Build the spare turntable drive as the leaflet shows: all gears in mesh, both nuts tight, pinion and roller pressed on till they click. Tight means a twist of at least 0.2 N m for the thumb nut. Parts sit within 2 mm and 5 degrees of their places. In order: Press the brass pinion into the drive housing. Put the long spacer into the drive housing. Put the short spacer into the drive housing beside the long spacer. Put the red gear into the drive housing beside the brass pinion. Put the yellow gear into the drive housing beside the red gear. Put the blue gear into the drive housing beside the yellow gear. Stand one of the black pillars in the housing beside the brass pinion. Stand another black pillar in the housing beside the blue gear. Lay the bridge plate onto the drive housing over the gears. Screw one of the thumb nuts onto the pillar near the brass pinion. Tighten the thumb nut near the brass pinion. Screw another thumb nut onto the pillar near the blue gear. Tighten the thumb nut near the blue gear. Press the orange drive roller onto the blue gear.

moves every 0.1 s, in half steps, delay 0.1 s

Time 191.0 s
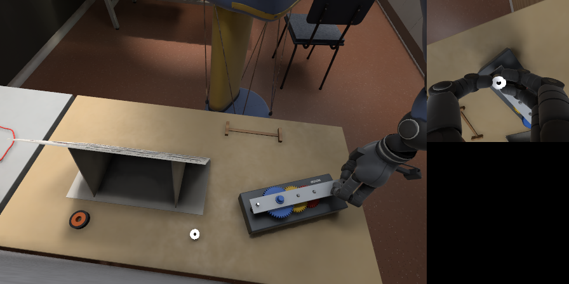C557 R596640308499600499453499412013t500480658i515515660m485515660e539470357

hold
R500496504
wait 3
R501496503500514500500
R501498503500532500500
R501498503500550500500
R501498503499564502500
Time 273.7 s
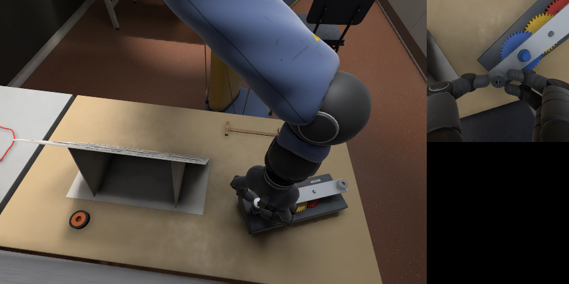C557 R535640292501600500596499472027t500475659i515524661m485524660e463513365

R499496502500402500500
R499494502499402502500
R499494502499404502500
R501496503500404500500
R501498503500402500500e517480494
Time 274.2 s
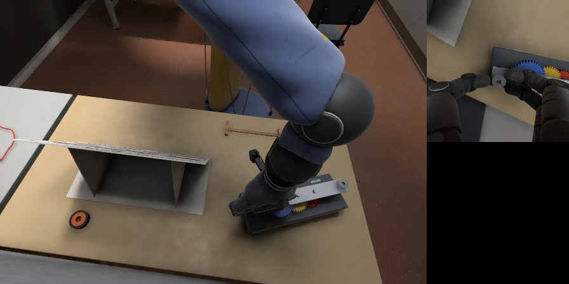C557 R535639292500600500585500552027t500475659i515524661m485524660e465508365

R501498503500402500500
R501496503498402499500
R501496503498400499500
R499494502500398500500
R501496503500398500500
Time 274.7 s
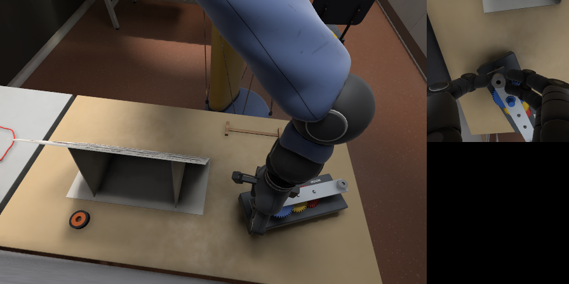C557 R535640292500600500508500600027t500475659i515524661m485524660e471499364

R501496503498398499500
R501496505498398499500e535460495
R500494504500398500500
R500494504500398500500
R500496504498398499500
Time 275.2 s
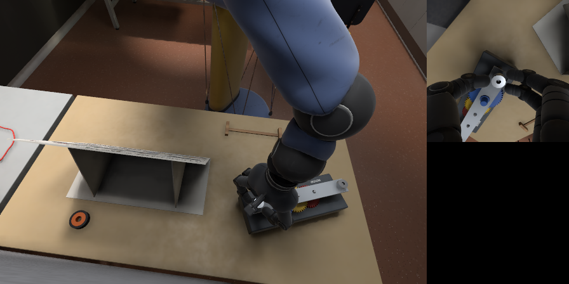C557 R535640292499600500423499564027t500475659i515524661m485524660e481486363

R498496503498398499500
R500494504500398500500
R500494504500398500500
R500496504500400500500
R500496504500406500500
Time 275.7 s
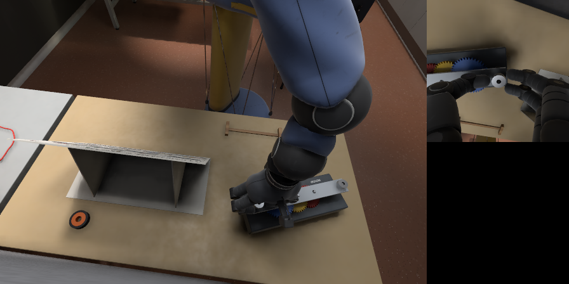C557 R535640293499600499407499464027t500475659i515524661m485524660e494475363

R498496503500420500500
R498496503499438497500
R500498504499454497500
R498498503500472500500
R500498504500488500500
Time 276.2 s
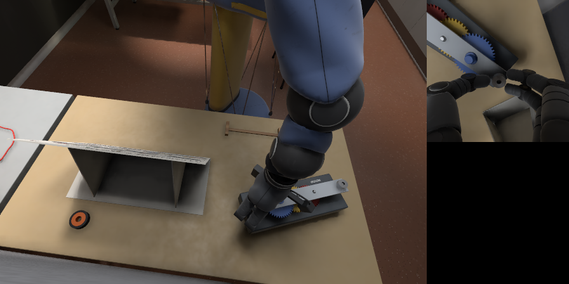C557 R535640293500600499437499422027t500475659i515524661m485524660e502470363

R501498503
hold
hold
Rt500505500i500496500m500496500
Rt500507500i500494500m500495500
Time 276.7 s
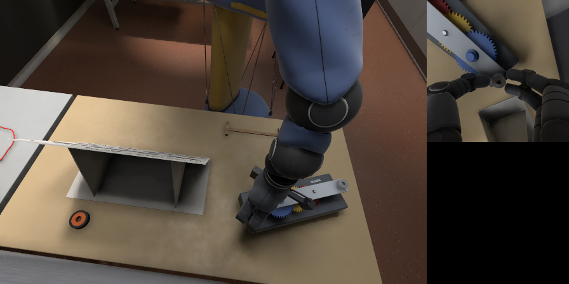C557 R535640293500600499440499420026t500475659i515524661m485524660e502470363

Rm500495500
Ri500494500m500495500
Rt500498500i500494500m500495500
Ri500499500m500495500
Rt500500498i500499498m500499499
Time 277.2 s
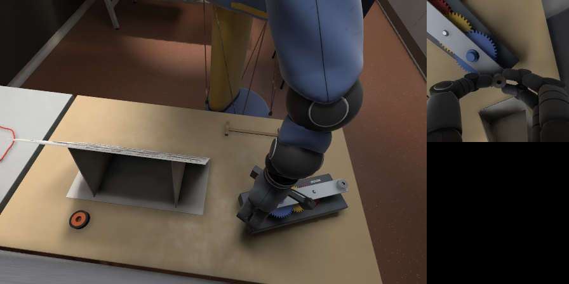C557 R535640293500600499439499420016t500478659i515517661m485516661e502470363

Rt500504498i500498498
Rm500500499
Rm500499499
Rt500503499i500497499m500498499
Rt500503499
Ri500496499m500497499
R499496502500514500500t500504499
R499496502500532500500
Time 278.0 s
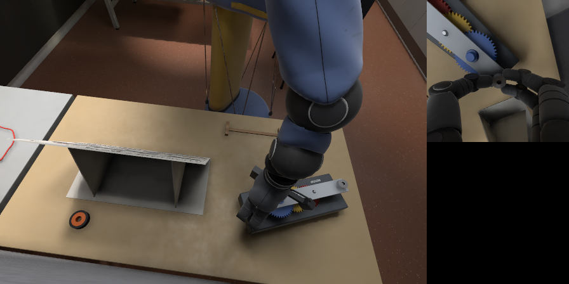C557 R535640293500600499436499423014t500480658i515517660m485516660e501470363

R501496503500552500500
R499496502500570500500t500504498i500496498m500497499
R499498502500584500500t500505498
R499496502499592502500
R499498502499594502500
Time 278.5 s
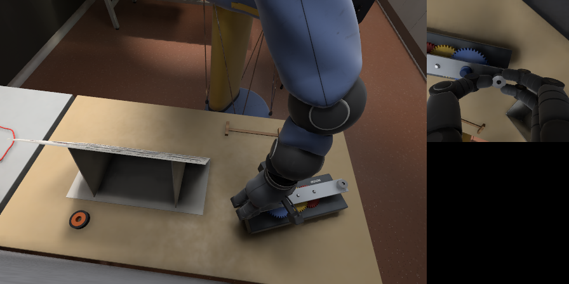C557 R535640293500600499402499480013t500480659i515516660m485516660e491477363

R499498502500596500500
R499496502500596500500
R499498502500596500500
R499498502500598500500
R497496501500598500500
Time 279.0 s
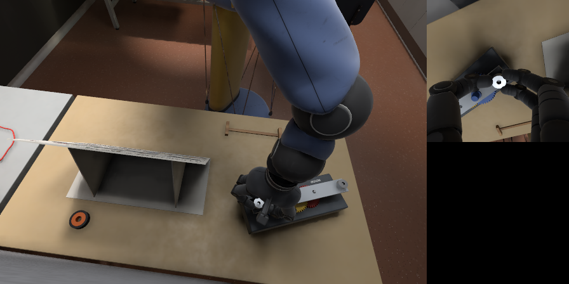C557 R535640292500600500424500565013t500480659i515516660m485516660e479489364

R496496502500596500500
R498498503500596500500
R498498503502596501500
R498496503502596501500
R498496503499596502500
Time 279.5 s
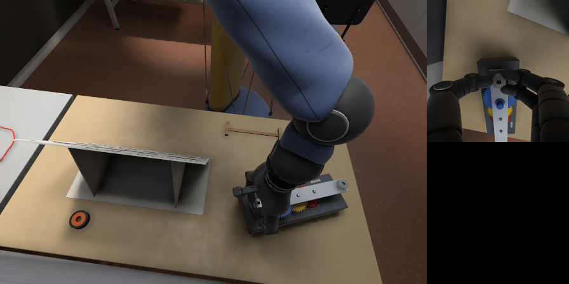C557 R535640292500600501505499600013t500480659i515516660m485516660e471500364

R497496505499596502500
R497496505500596500500
R497496505500598500500
R499496506500596500500
R500496504500596500500
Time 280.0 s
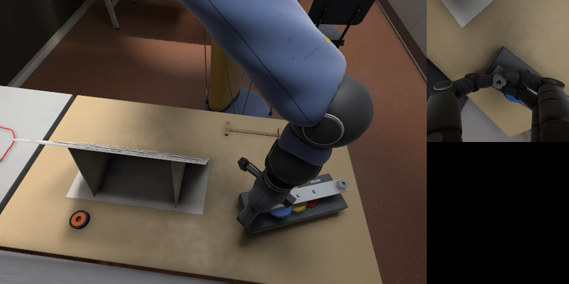C557 R535640292500600501582499557013t500480659i515516660m485516660e465509365

R500496504500596500500
R501496505500596500500
R501496505500596500500
R500496504500598500500
R500496504500598500500
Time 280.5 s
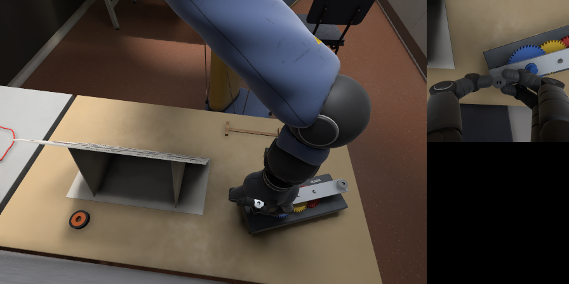C557 R535640293501600500595499470013t500480659i515516660m485516660e462514365

R500496504500596500500
R502496504500596500500
R502496504500596500500
R501496503500590500500
R501496503500580500500
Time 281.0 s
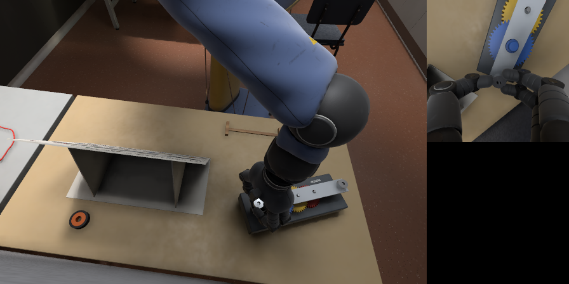C557 R535640293501600500537499407013t500480659i515516660m485516660e461518366

R501496503500562500500
R501496503500546500500
R501496503500526500500
hold
hold
